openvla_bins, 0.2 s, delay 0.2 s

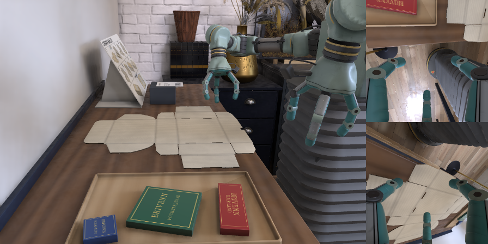R 138 -94 1153, 2 100 -8, 6 -8 -100, 104, tips 0 -63 147, 51 29 147, -50 29 147. L 276 12 639, -9 88 46, -51 -44 74, 102, tips 0 63 147, 49 -29 147, -50 -29 147. Base. Camera 370, 1 -94 -34

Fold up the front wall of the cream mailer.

128 128 127 128 128 128 131 128 132 128 123 125 128 133 125 128 129 128 129 150 88 112 130 128 124 128 123 131 128 133 131 128 128 128 128
